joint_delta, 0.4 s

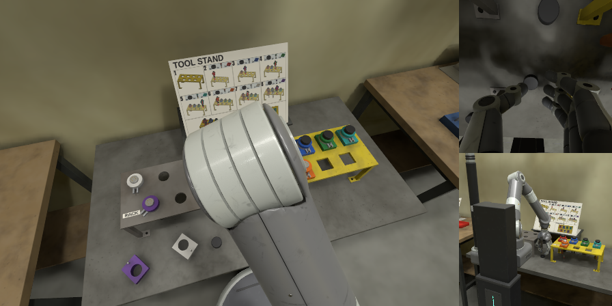R joints -27 42 -36 120 36 38 39, 514 -30 57, 0 0 -100, -1 -100 0, 30, tips 0 -27 176, 30 26 178, 0 26 178, -30 26 178. Torso joints 758. Base. Camera 222 151 839, 52 -14 -84, -27 -96 0

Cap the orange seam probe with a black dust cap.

R498502508505511491502518t500490500i500510500m500509500r500509500 B500500500
